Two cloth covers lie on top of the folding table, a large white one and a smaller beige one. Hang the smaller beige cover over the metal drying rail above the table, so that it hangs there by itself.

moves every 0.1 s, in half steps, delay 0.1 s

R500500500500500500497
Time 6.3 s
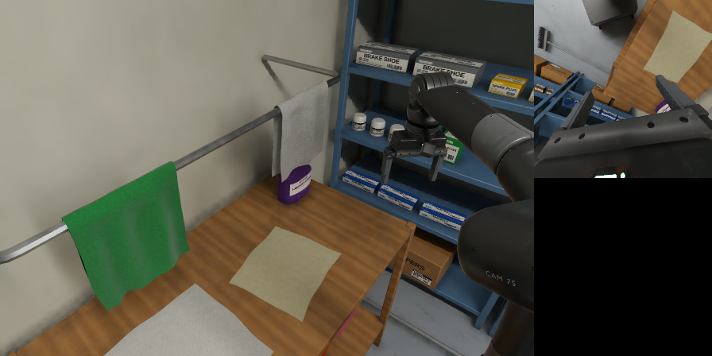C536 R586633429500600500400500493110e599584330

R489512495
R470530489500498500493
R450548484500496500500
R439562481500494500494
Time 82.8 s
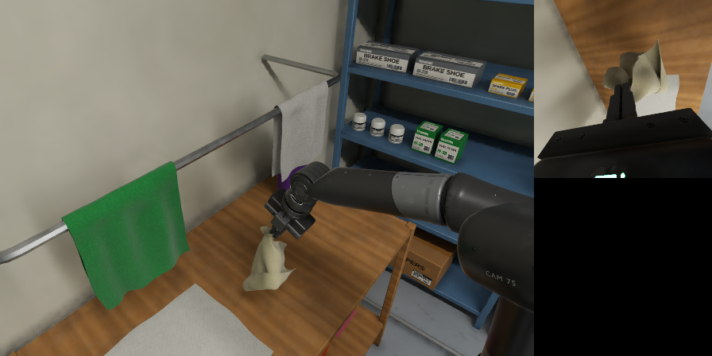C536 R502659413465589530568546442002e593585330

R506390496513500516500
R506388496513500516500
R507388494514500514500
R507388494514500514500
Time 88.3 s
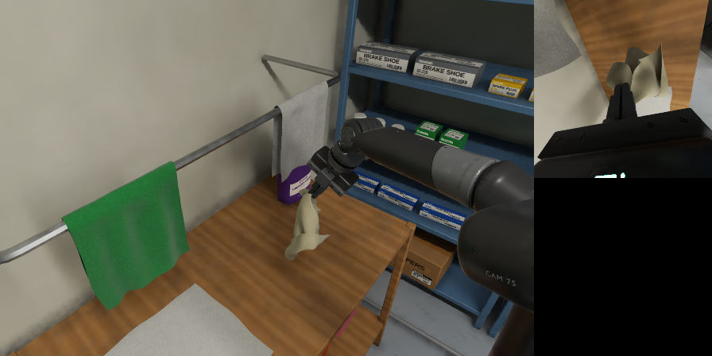C536 R528645430466590528568544442002e596584325

R534600532485500483500
R534600532485500483500
R533598529486500481500
R525594519486502481500
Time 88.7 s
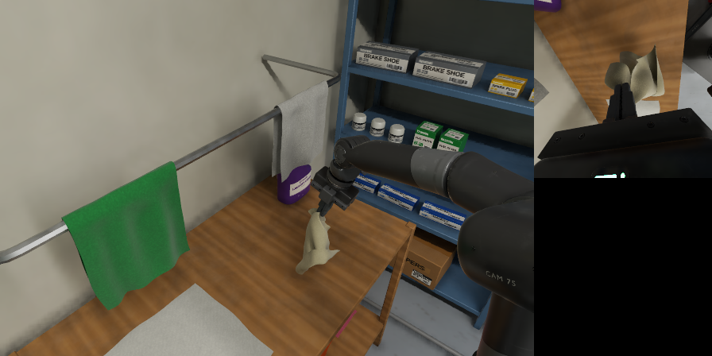C536 R536668437478596518573528438002e595586341

R514588508487502484500
R502578496490500487500
R490570487492500492500e494514541
R481564477496500494500
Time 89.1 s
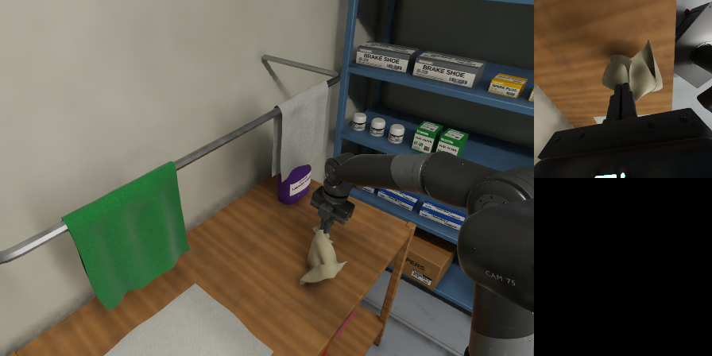C536 R539687439490599508575513435002e592590355

R477560471496500494500
R472556469496500494500
R472558469493500495500
R473558467495500496500
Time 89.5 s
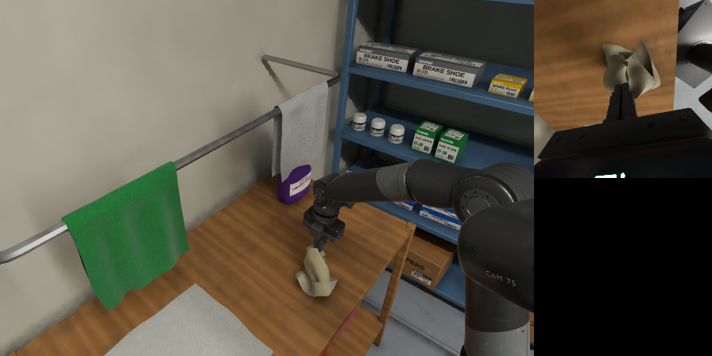C536 R534701434495600505575507435002e589592361

R473556465495500496500
R471550466496500494500
R470546463496500494500
R470540463
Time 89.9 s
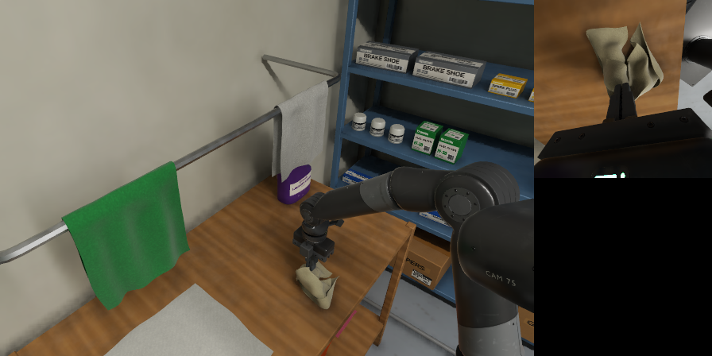C536 R528713426499600501576502435002e584595366

R469536465
R468532463
R469528461
R468526463
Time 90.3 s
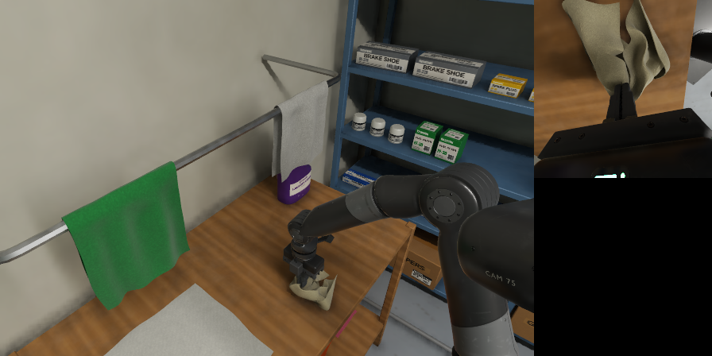C536 R521721419500600500576500435002e579597368

R466526462
R470524463
R474520469500500500540
R485512483498500499540
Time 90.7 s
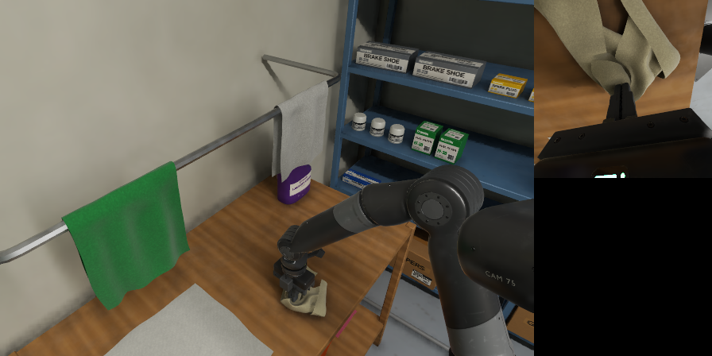C536 R514727410500600500576500435002e574599369

R496504494497500501540
R500500500499500502540
R500500500500500500540
R500500500500500500540
